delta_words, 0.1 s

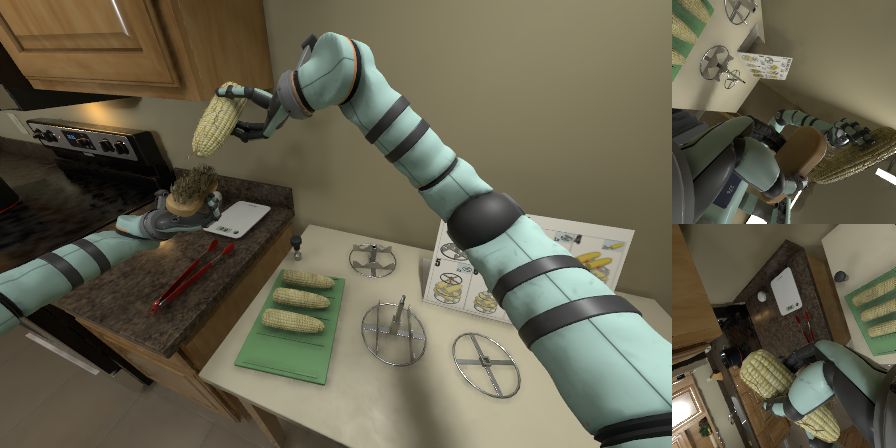R -181 70 414, -98 -19 2, -17 93 32, 33, tips 12 15 104, 18 60 105, 5 62 104. L -246 195 351, 47 -86 -18, -87 -48 3, 38, tips 12 -12 104, 17 -62 105, 4 -63 105. Base. Camera 1448, 0 60 80, 100 -1 0

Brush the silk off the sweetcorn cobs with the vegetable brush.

R right 0 close 15t506540483i498473489m499483494 L left 5 up 7 away 1 tipaway 1 ccw 2 tipleft 4 close 15t503470491i501520495m499510497 B500500500
